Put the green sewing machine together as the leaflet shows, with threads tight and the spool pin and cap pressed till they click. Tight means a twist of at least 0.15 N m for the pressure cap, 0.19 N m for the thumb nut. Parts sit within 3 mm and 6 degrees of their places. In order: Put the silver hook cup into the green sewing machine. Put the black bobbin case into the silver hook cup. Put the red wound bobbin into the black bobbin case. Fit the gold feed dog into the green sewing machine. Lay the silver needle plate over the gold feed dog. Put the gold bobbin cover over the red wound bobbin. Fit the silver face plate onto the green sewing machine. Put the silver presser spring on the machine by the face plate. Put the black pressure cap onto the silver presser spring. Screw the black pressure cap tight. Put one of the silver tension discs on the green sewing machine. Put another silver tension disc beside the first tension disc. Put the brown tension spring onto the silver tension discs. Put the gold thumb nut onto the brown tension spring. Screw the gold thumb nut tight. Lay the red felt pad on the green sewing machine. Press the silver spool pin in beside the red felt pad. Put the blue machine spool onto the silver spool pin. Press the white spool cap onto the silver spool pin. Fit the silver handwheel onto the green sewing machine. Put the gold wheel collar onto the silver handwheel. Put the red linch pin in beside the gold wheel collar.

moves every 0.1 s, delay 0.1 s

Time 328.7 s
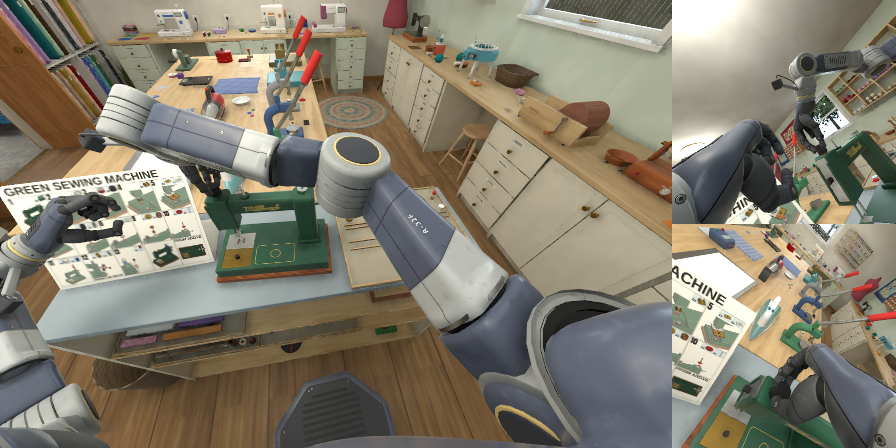C549 R426588355500600500494500600018t515527624i523558626m506562625r490542556l478542551e505549313 L388588332568541561471591471012t517472606i517434608m506457574r490460566l479461559e396613245 E489550

R503499500500513500500
R503499500501509500500
R503499500501505500500
Rt502528490m500488495r500501499
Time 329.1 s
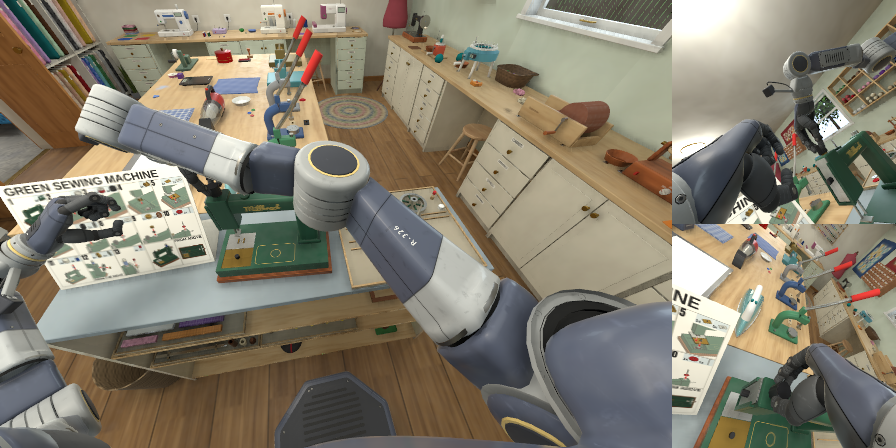C549 R427588355500600500514500599018t515527624i523558626m506562625r490542556l478542551e499549307 L388588332568541561471591471012t517472606i517434608m506457574r490460566l479461559e396613245 E489550

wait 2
Rt501520494i499491497m500491497
Rt500506499i500497499m500497499
Rt500499500i500501500m500501500
Rt500498500i499503500m500502500
R502499499t500498500i499504500m500504500
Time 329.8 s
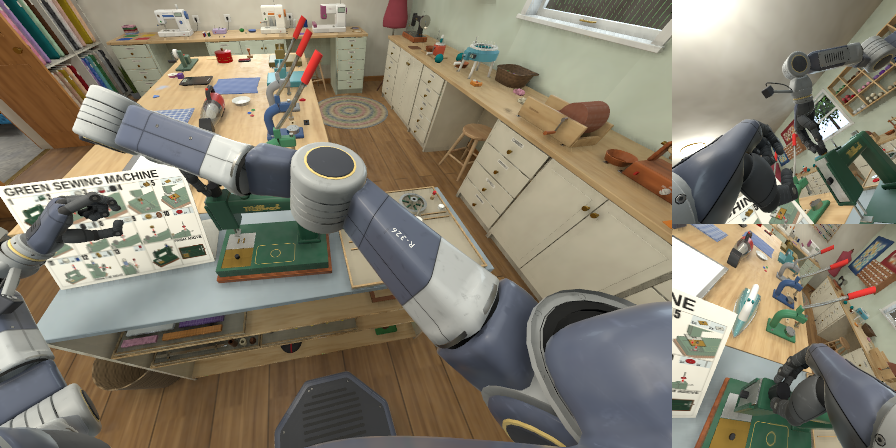C549 R427588356500600500516500599022t515524625i524559626m506563625r490543556l478542551e498549307 L388588332568541561471591471012t517472606i517434608m506457574r490460566l479461559e396613245 E489550

Rt500497500i500505500m500505500r500499501
Rt500495500i500512500m500507500r500497503l500499501
Ri500510500m500506500r500498506l501498505
Rt500499500r500499504l500499504
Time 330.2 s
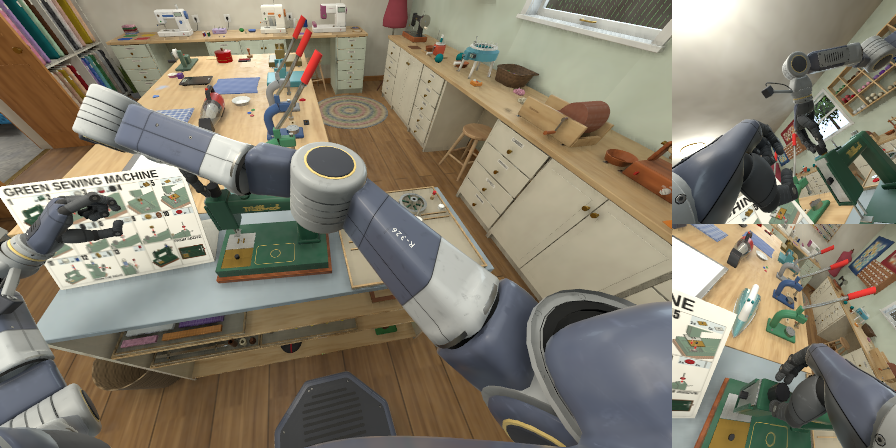C549 R427588356500600500515500599034t515520625i523568626m506569625r490541558l478541552e498549307 L388588332568541561471591471012t517472606i517434608m506457574r490460566l479461559e396613245 E489550

Rt500503500r500500503l500499503
R502500498500499500500r500501504l501498503
R502500498500495500500l501499503
R502499498500491500500e509498508
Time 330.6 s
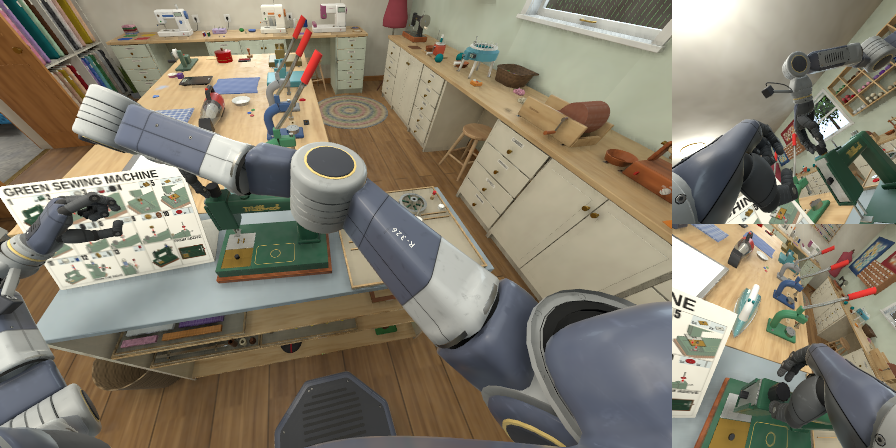C549 R427588355500600500514500599036t515521625i523572626m506572625r490541563l479539557e500549308 L388588332568541561471591471012t517472606i517434608m506457574r490460566l479461559e396613245 E489550

R502499498500487500500r500500502e514498512
R502499499500484500500l500500501e517500514
R502499498499482500500r500499501l500500501
R502500498499482500500l500500501
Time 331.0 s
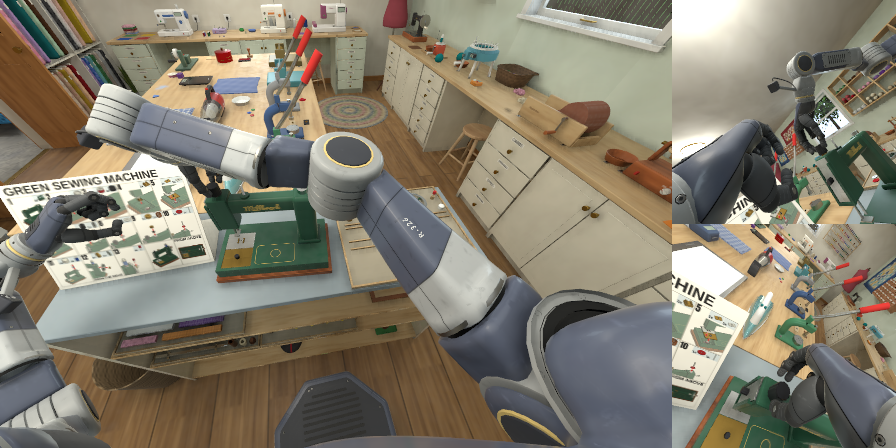C549 R427588355500600500496500600035t515522625i523572626m506572625r490541565l479539558e505548312 L388588332568541561471591471012t517472606i517434608m506457574r490460566l479461559e396613245 E489550

R501499499500482501500
R501499499500482501500
R502499498500482500500
R502499499500482500500
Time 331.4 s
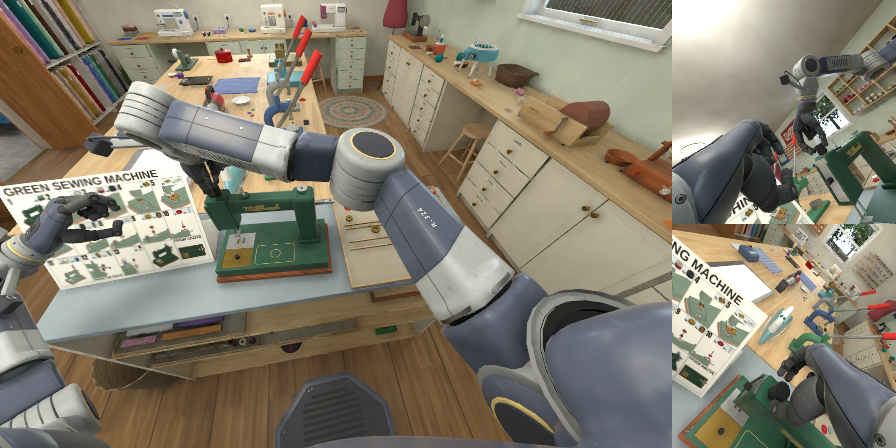C549 R427588355500600500469500595035t515522625i523572626m506572625r490540566l479539559e513550318 L388588332568541561471591471012t517472606i517434608m506457574r490460566l479461559e396613245 E489550

R502500499500482501500
R502500498500482501500e512504507
R501500498500482500500e510503505
R501499499500483500500
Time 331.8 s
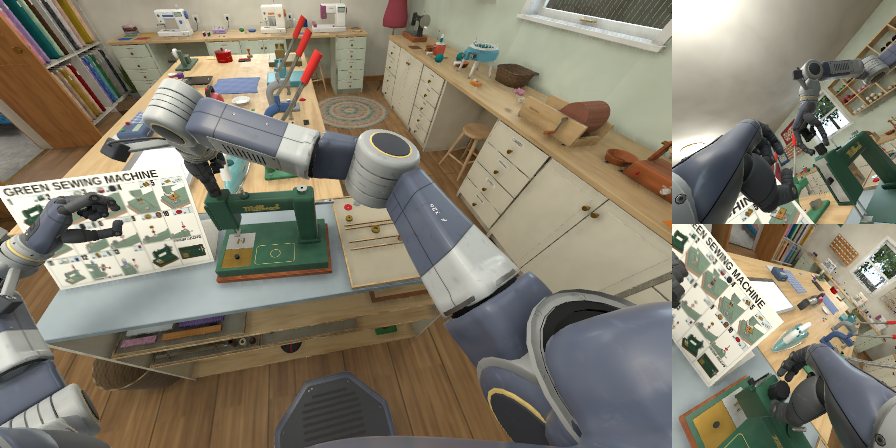C549 R427588355500600500441500581035t515522625i523572626m506572625r490540566l479539559e520552322 L388588332568541561471591471012t517472606i517434608m506457574r490460566l479461559e396612245 E489550

R501499498500483500500
R501500498500482501500
R502500499500482501500
R503499499500482500500
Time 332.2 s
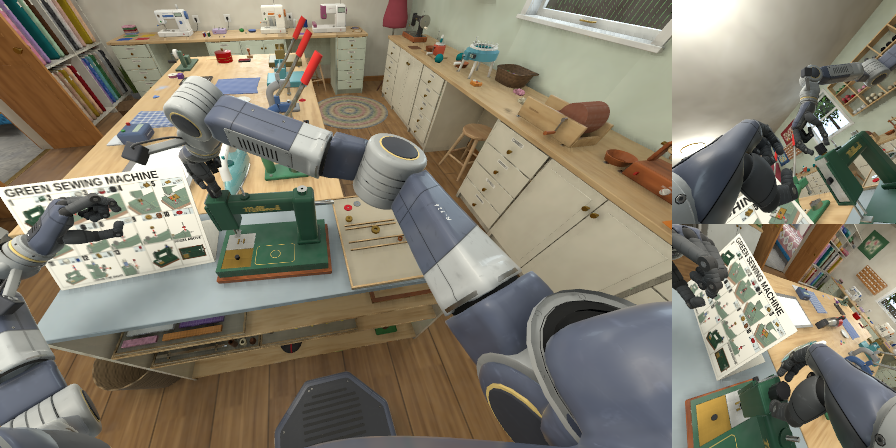C549 R426589355500600500421500562035t515522625i523572626m506572625r490540566l479539559e523556324 L388589332568541561471591471012t517472606i517434608m506457574r490460566l479461559e396613245 E489550

R502498499500482500500
R502499499500482500500
R502499498500482500500
R502499498500482500500
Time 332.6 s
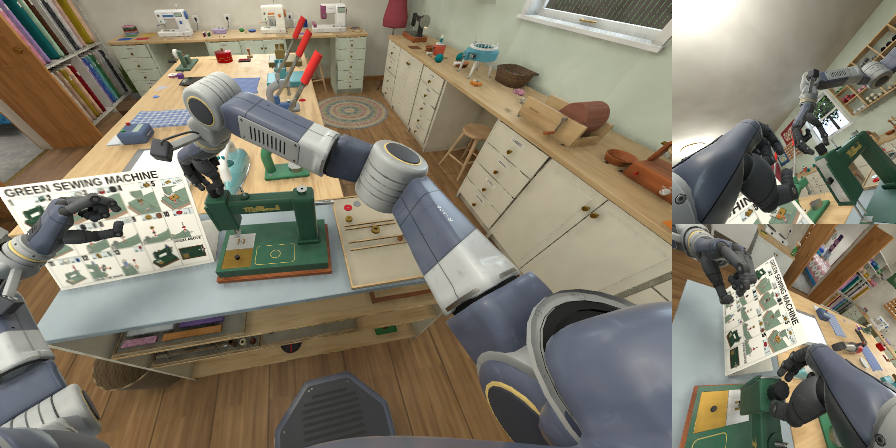C549 R427588355500600500409500541035t515522625i523572626m506572625r490540566l479539559e523558324 L388589332568541561471591471012t517472606i517434608m506457574r490460566l479461559e396613245 E489550

R502499498500482500500
R502500498500482500500
R502500498500482500500
R502500498500483500500
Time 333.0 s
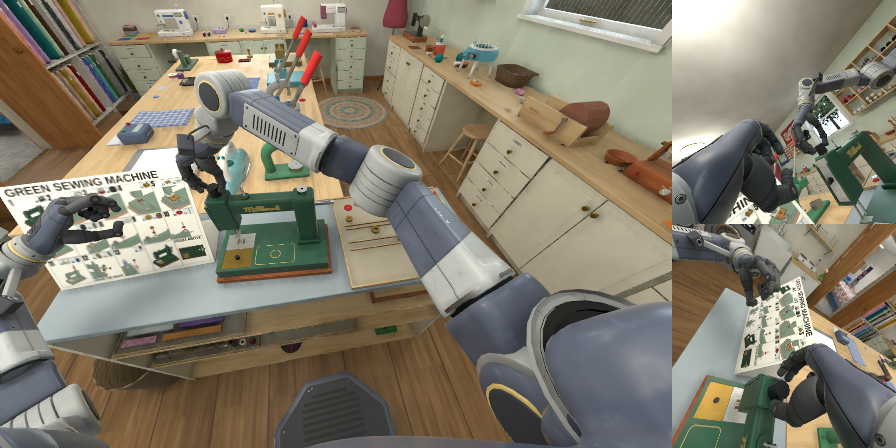C549 R427588354500600500401500515035t515522625i523572626m506572625r490540566l479539559e521559323 L388589332568541561471591471012t517472606i517434608m506457574r490460566l479461559e396613245 E489550

R502499498500486500500
R503499499500490500500
hold
hold
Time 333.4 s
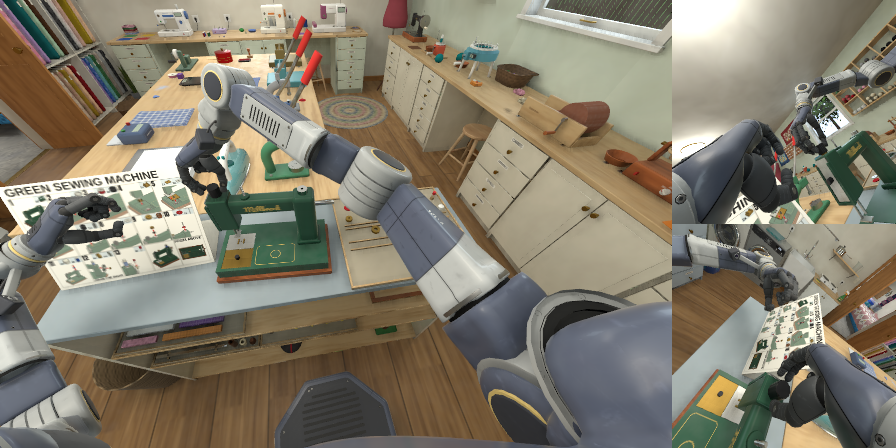C549 R427589354500600500400500493035t515522625i523572626m506572625r490540566l479539559e516558320 L388589332568541561471591471012t517472606i517434608m506457574r490460566l479461559e396613245 E489550

hold
hold
R501499498
hold
hold
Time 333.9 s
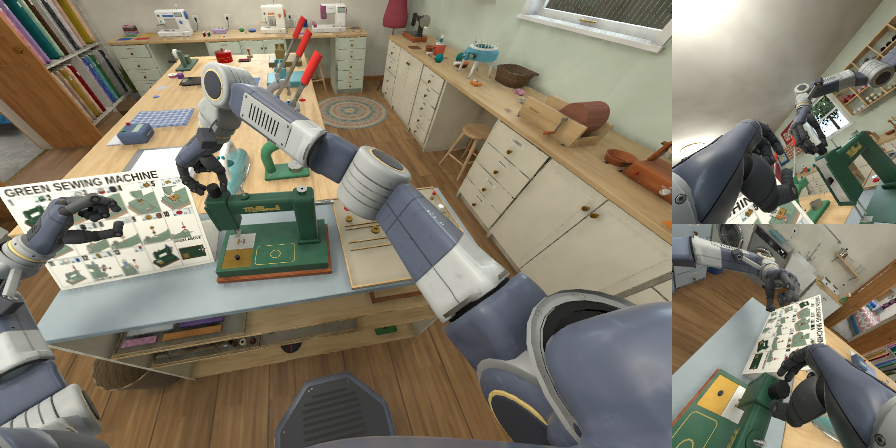C549 R427588354500600500400500493035t515522625i523572626m506572625r490540566l479539559e516558320 L388589332568541561471591471012t517472606i517434608m506457574r490460566l479461559e396613245 E489550

R502499498t500501500i500498500m500499500
Rt500505500i500494500m500495500
hold
Rt500505500i500494500m500495500
Rt501500500i500493500m500495500
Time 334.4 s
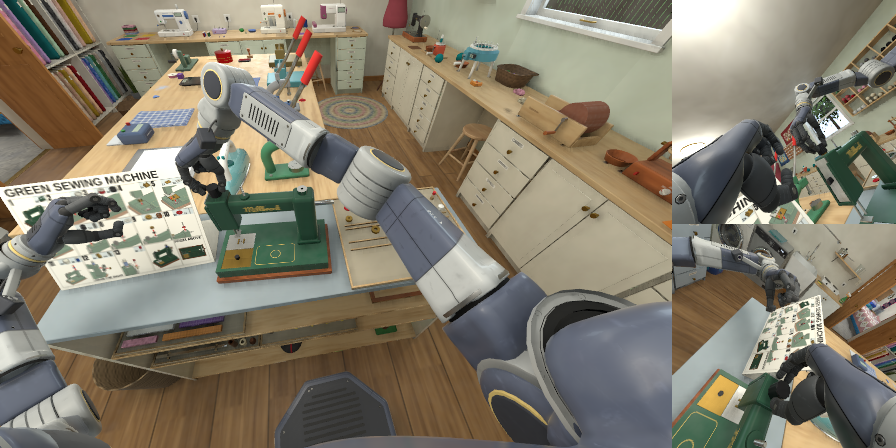C549 R427588354500600500400500493027t515525625i523567626m506567625r490540566l479539559e516558320 L388589332568541561471591471012t517472606i517434608m506457574r490460566l479461559e396613245 E489550

Rt500499500i500494500m500495500
Ri500493500m500495500
Rt500508499i500496499m500498499
Rt502520495i499493497m500494497r500500498l500501498
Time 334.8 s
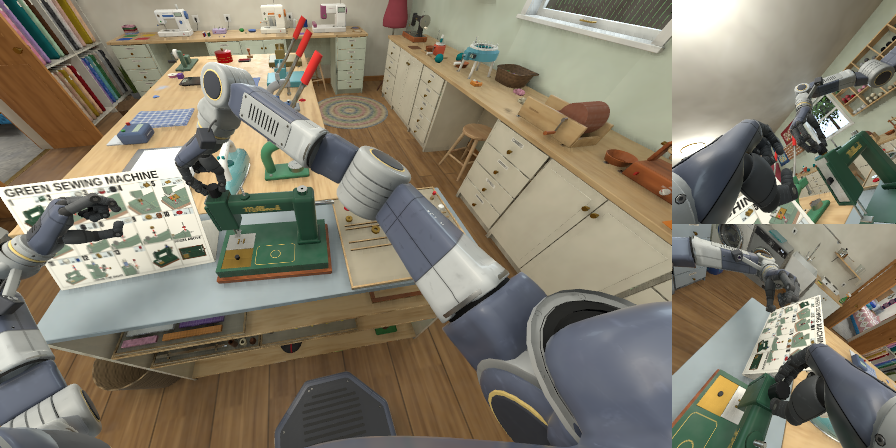C549 R427588354500600500400500493023t515524625i524561626m506563626r490540566l479539559e516558320 L388589332568541561471591471012t517472606i517434608m506457574r490460566l479461559e396613245 E489550

Rt503530490i498489495m500490495r500500497l501500497
Rt503530489i498487495m499488495l501500497
Rt503529489i498485494m499486494r500500497l501500498
Rr500500497l500500498
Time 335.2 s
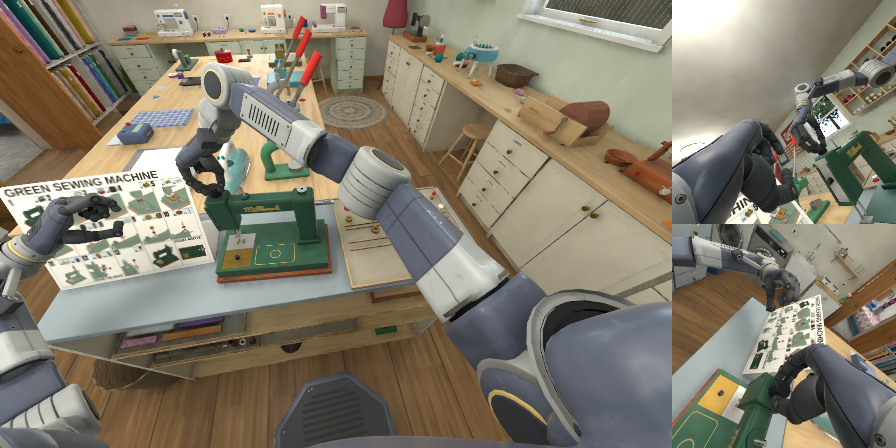C549 R427588354500600500400500493019t515528624i524561626m506563625r490540563l479539556e516558320 L388589332568541561471591471012t517472606i517434608m506457574r490460566l479461559e396613245 E489550

Rl500500498
Rr500500497l500500498
hold
Rt504529489r500501497l500501498
hold
R501499498500502500500
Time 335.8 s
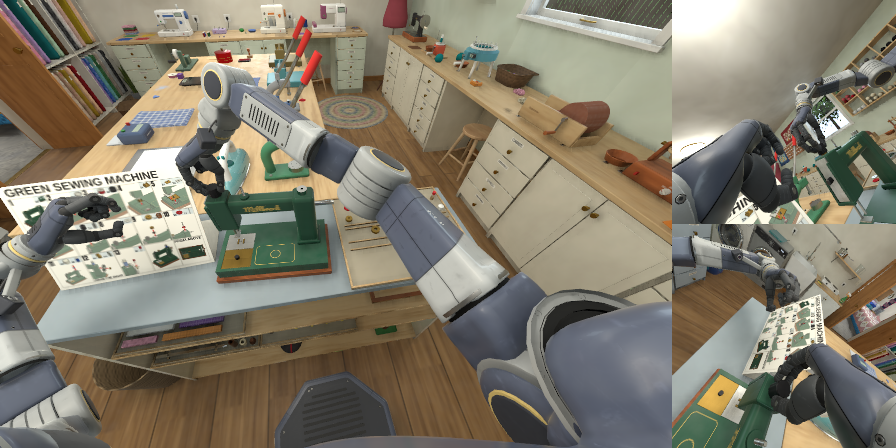C549 R427588354500600500400500493018t515528624i525560625m506563625r490541558l479540553e516558320 L388589332568541561471591471012t517472606i517434608m506457574r490460566l479461559e396613245 E489550

R501499499500506500500r499501498l500501499e505498501
R501499498500511501500
R501499498500515501500
R501499498500518500500
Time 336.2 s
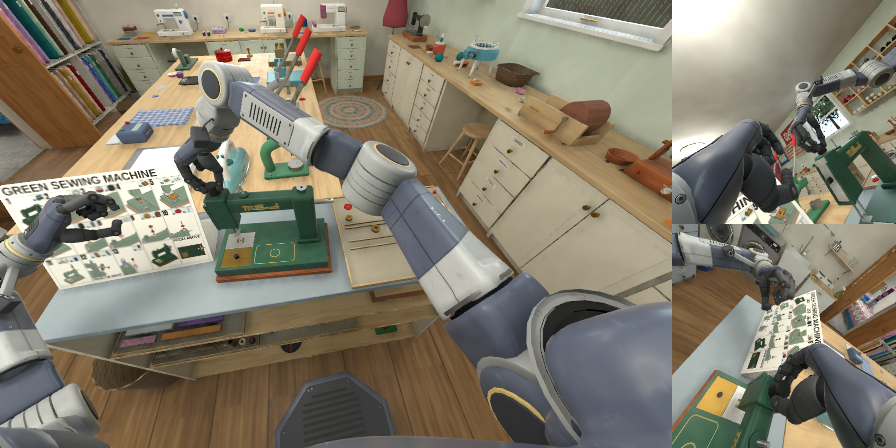C549 R427587354500600500400500502018t515528624i525560625m506563625r490542557l479541552e519557322 L388587332568541561471591471012t517472606i517434608m506457574r490460566l479461559e395612245 E489550

R501499498500519500500i496486495r500502499l500501499
R501499498500518500500
R502499499500518500500
R502499499500519500500
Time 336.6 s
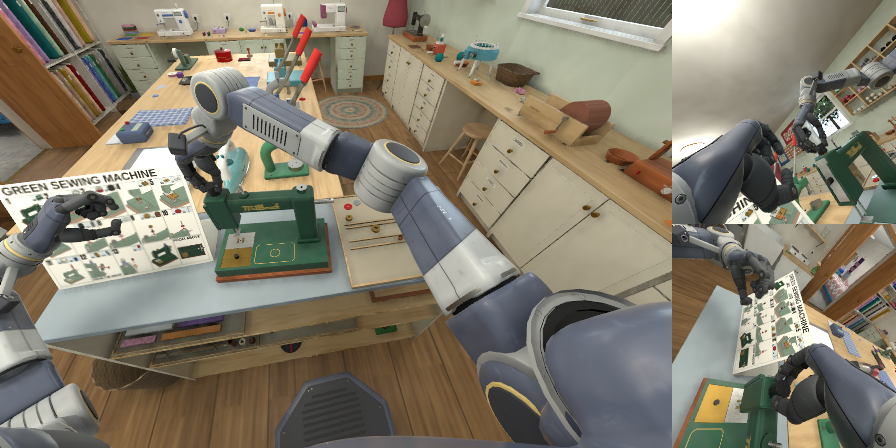C549 R427587354500600500405500532019t515528624i524561625m505563625r490543556l478542551e524556324 L388587332568541561471591471012t517472606i517434608m506457574r490460566l479461559e395612245 E489550

R502499499500519500500
R502499499500518500500e498492499
R501499499500518500500e496490498
R501499499500519500500
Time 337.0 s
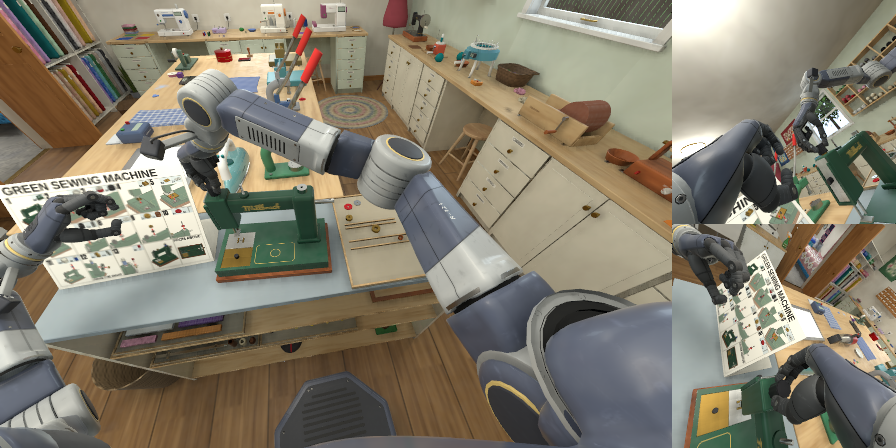C549 R427588354500600500418500557019t515528624i523561626m505563625r490543556l478542551e524554324 L388588332568541561471591471012t517472606i517434608m506457574r490460566l479461559e396612245 E489550

R502499499500519500500
R502499499500518500500
R501499499500518500500
R502499499500519500500
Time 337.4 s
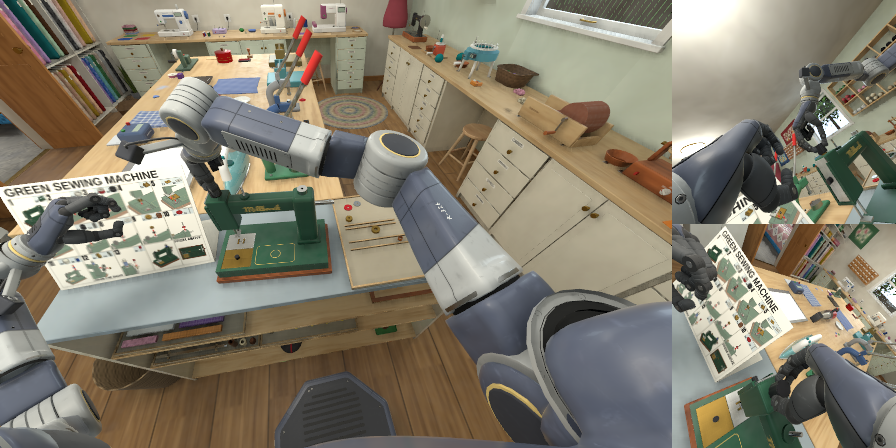C549 R427588354500600500437500578019t515528624i523561626m505563625r490543556l478542551e520552322 L388589332568541561471591471012t517472606i517434608m506457574r490460566l479461559e396613245 E489550

R502499498500519500500
R501499498500518499500
R501499499500518499500
R502499499500518500500e483494489
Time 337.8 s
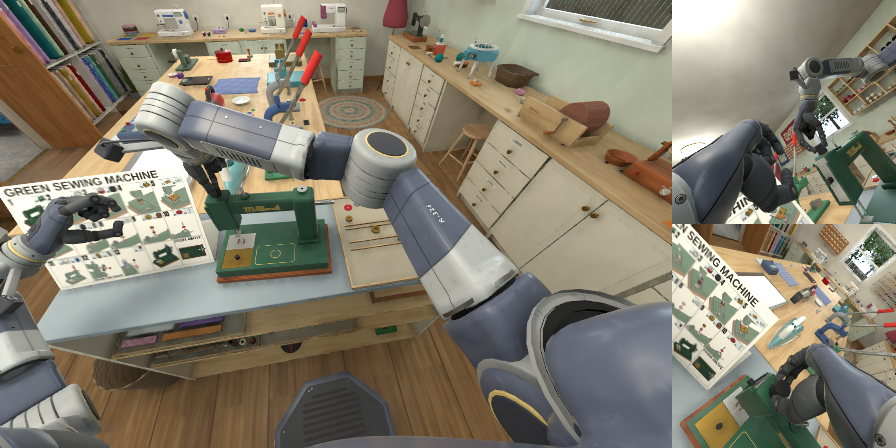C549 R427588354500600500461500592019t515528624i523561626m505563625r490543556l478542551e514550319 L388589332568541561471591471012t517472606i517434608m506457574r490460566l479461559e396613245 E489550

R502498499500518500500e482494488
R502498499500519500500e480496487
R502499499501519500500i497484494
R502499499501518500500
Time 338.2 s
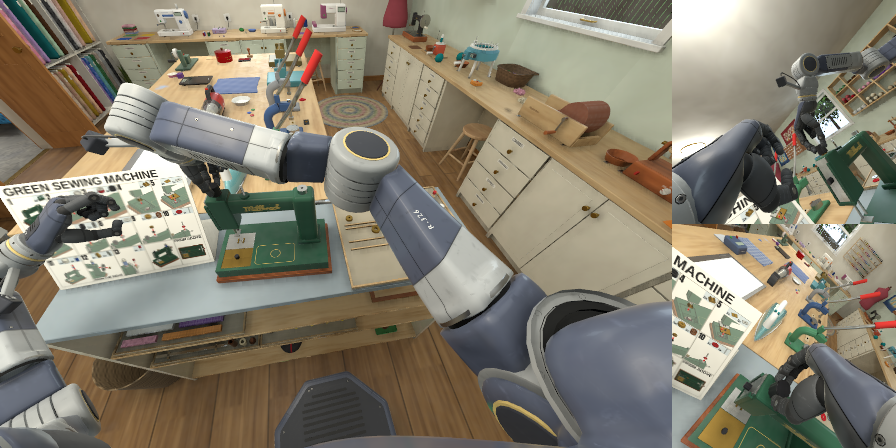C549 R427589354500600500489500599019t515528624i523561626m505563625r490543556l478542551e507549314 L388589332568541561471591471012t517472606i517434608m506457574r490460566l479461559e396613245 E489550

R502499499500518500500
R502499499500516500500
R502499499500512500500
R502499498500507500500
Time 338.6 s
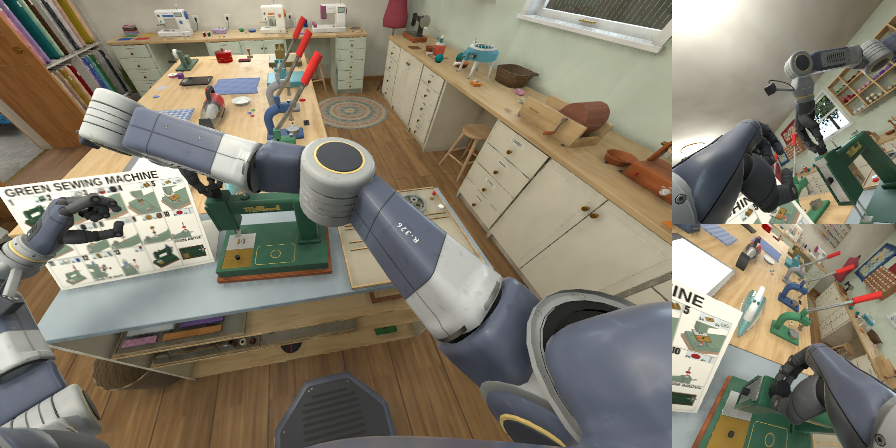C549 R427589355500600500512500599019t515528624i523561626m505563625r490543556l478542551e500549308 L388589332568541561471591471012t517472606i517434608m506457574r490460566l479461559e396613245 E489550

hold
hold
R502499498500500500500t502520494i499488496m500490496
Rt500506499i500497499m500497499
Rt500499500i500501500m500501500
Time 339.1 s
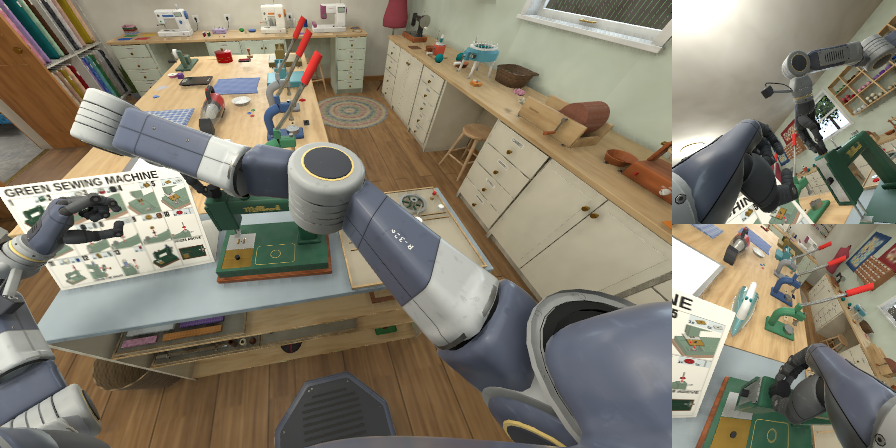C549 R427589355500600500519500598020t515528624i524561626m505563625r490543556l478542551e498548306 L388589332568541561471591471012t517472606i517434608m506457574r490460566l479461559e396613245 E489550

Rt500498500i499503500m500502500
Rt500497500i499503500m500503500
Rt500496500i499505500m500504500
Rt500495500i500509500m500508500r500499502l500499501
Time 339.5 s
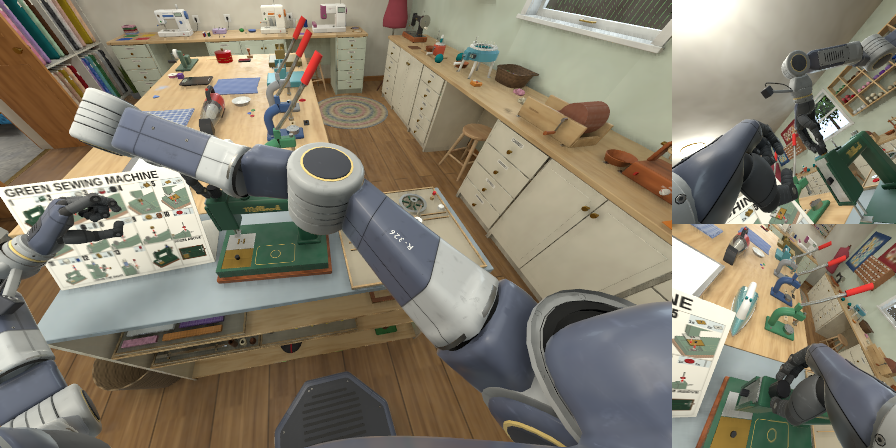C549 R427588354500600500518500598025t515525624i523565626m505566626r490543556l478542551e498548306 L388589332568541561471591471012t517472606i517434608m506457574r490460566l479461559e396613245 E489550

Rt500497500i501507500m501506500r500498506l501498505
Rm501503500r500498504l500498504
Rr500498506l501498506
R502499499500499500500i500499500r500499505
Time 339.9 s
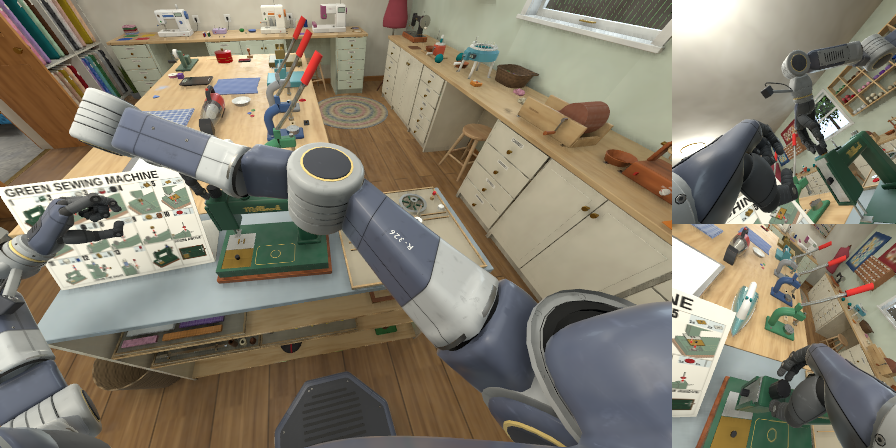C549 R427589354500600500518500598036t515521624i523572626m506572626r490541561l478540555e498548306 L388589332568541561471591471012t517472606i517434608m506457574r490460566l479461559e396613245 E489550

R502499500500496500500r500499505l501500504
R501499500500492500500r500500502l500500502
R502500499500487500500r500500501
R502500499500483500500r500500501l500500501
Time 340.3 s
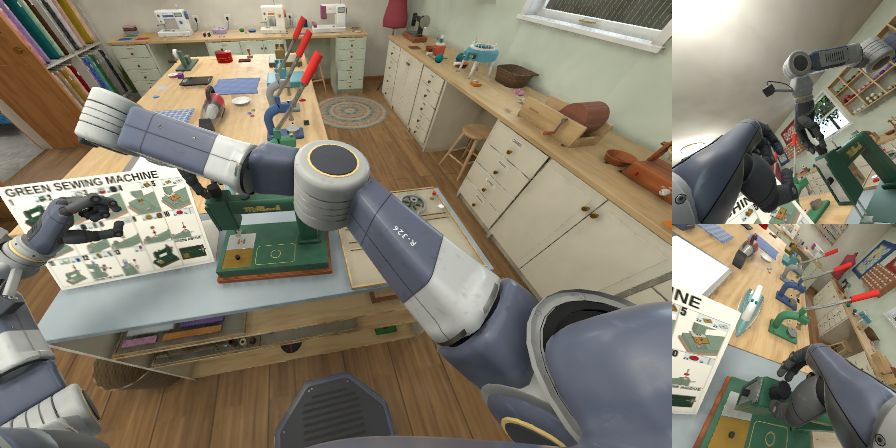C549 R426588355500600500510500600035t515521624i523571626m506572626r490540565l479539559e499549308 L388589332568541561471591471012t517472606i517434608m506457574r490460566l479461559e396613245 E489550

R502499499500481501500
R502498498500481501500e519499514
R502498498500482500500
R501498499500482500500
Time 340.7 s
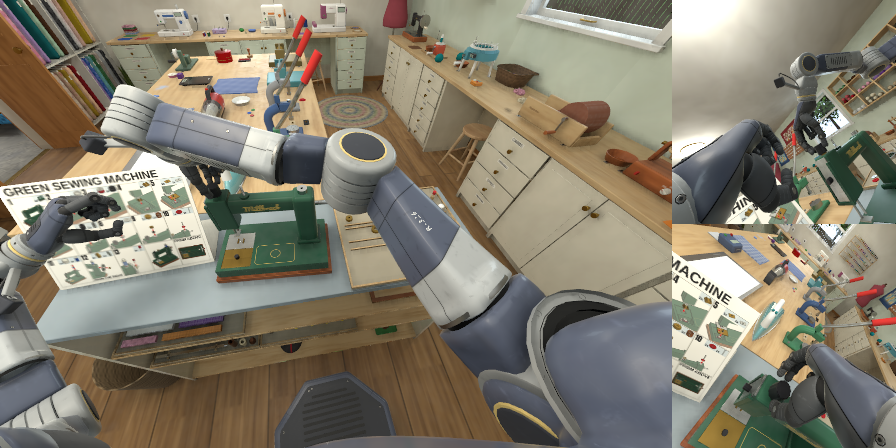C549 R427587355500600500481500598035t515521624i523571626m506572626r490540566l479539560e508548315 L388588332568541561471591471012t517472606i517434608m506457574r490460566l479461559e396612245 E489550

R501499499500482500500
R502500499500482500500
R502500498500482501500
R502499498500481501500
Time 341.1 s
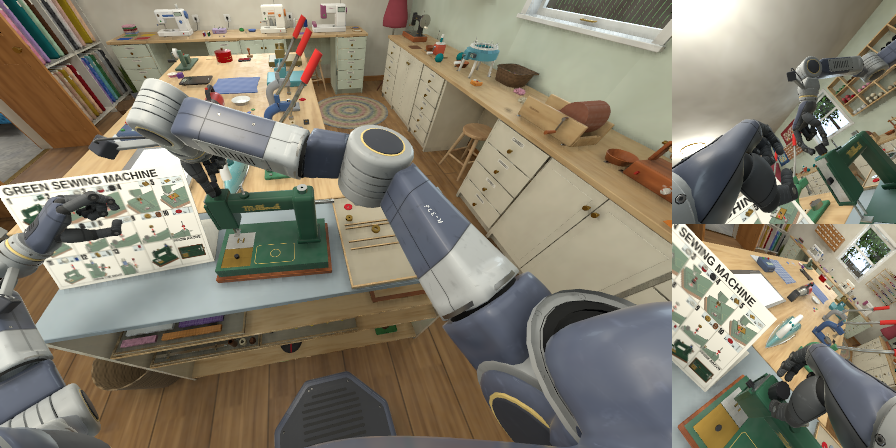C549 R427587355500600500455500589035t515521624i523571626m506572626r490540566l479539560e515549319 L388588332568541561471591471012t517472606i517434608m506457574r490460566l479461559e396612245 E489550

R502499499500481500500
R502500499499482500500e508504505
R501500498499482500500e507504504
R501499498500482500500e507505502
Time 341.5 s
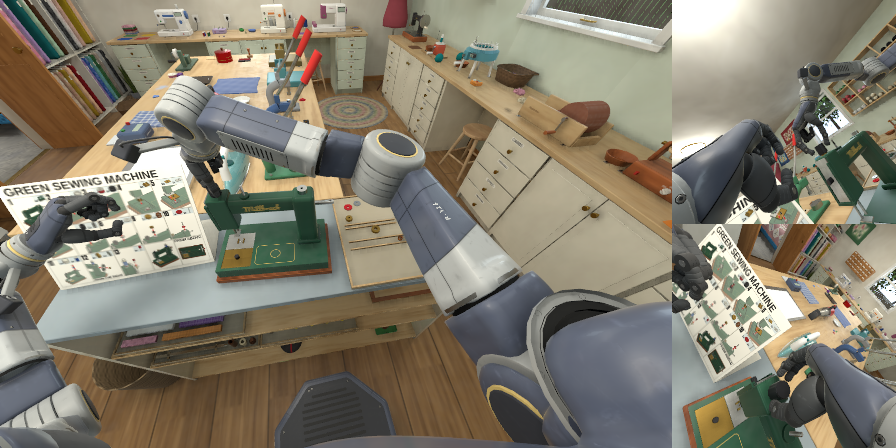C549 R427588354500600500432500573035t515521624i523571626m506572626r490540566l479539560e521553322 L388589332568541561471591471012t517472606i517434608m506457574r490460566l479461559e396613245 E489550

R502500498500482500500
R503499499500482501500
R502498498500482501500
R502500498500482500500
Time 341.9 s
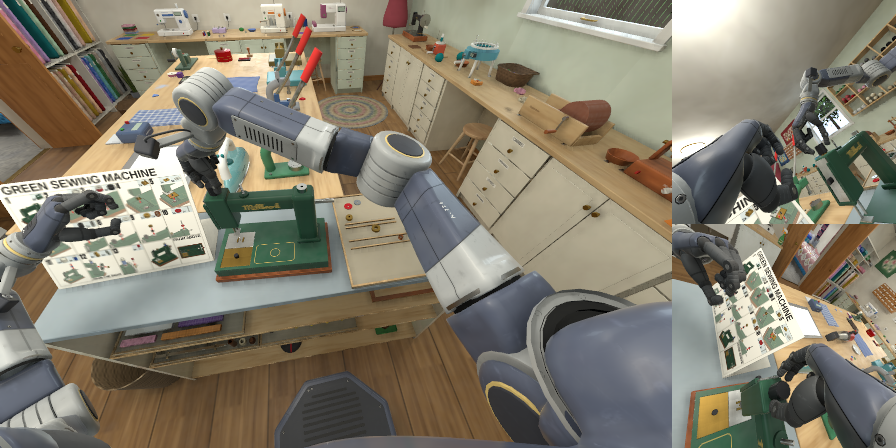C549 R427587354500600500414500552035t515521624i523571626m506572626r490540566l479539560e524554323 L388587332568541561471591471012t517472606i517434608m506457574r490460566l479461559e395612245 E489550

R502499498500481500500
R502499498500481500500
R502499499500482500500
R502500499500482500500
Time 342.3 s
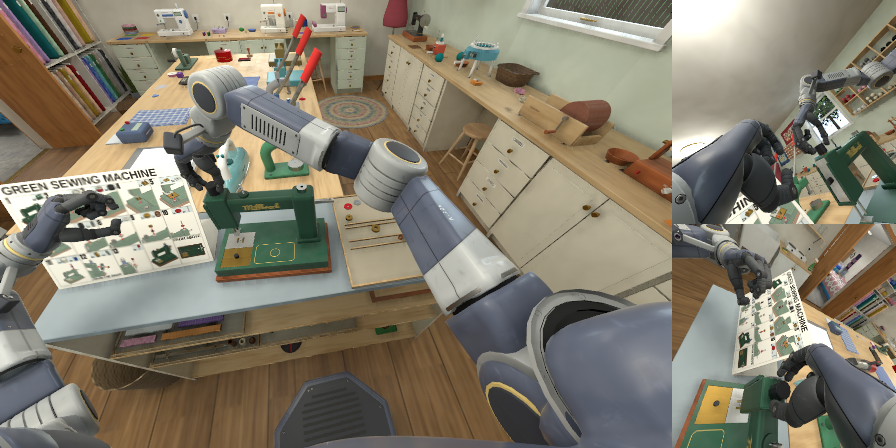C549 R427587354500600500403500525035t515521624i523571626m506572626r490540566l479539560e523556323 L388587332568541561471591471012t517472606i517434608m506457574r490460566l479461559e395612245 E489550

R502500498500481500500e489498495
R502499498500482500500e488494494
R501499498500486501500e488496494
R502500499500490500500
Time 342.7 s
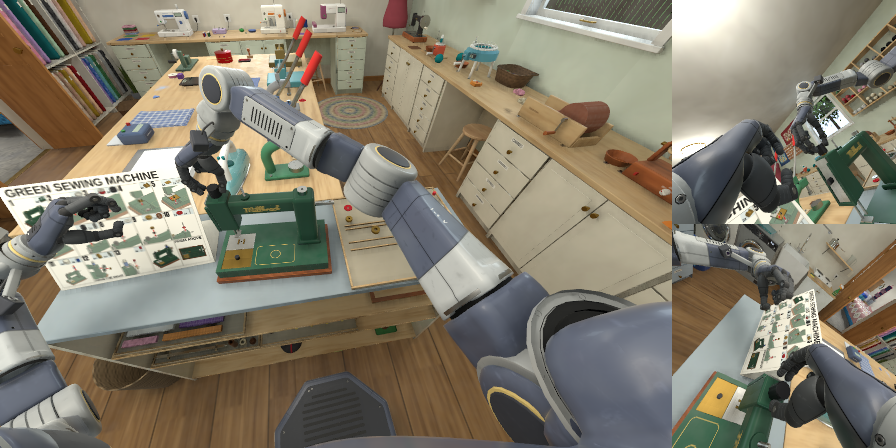C549 R427588354500600500400500497035t515521624i523571626m506572626r490540566l479539560e518557321 L388589332568541561471591471012t517472606i517434608m506457574r490460566l479461559e396613245 E489550

hold
hold
hold
Rt500501500i500497500m500499500
Rt500505500i500493500m500495500
